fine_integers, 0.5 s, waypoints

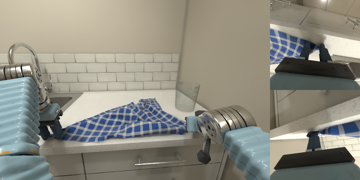R 244 472 931, 22 79 -58, -96 27 0, 0. L -281 467 933, 0 27 -96, -100 -1 0, 34. Camera -22 94 1203, 9 95 -29, 100 -9 0
24386,47181,93094,-13806,18160,7179,0,-28062,46724,93257,-20819,20656,2923,3367

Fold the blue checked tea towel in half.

24414,47254,92566,-13888,18264,7111,6,-28033,45949,97937,-20829,20656,2934,3367
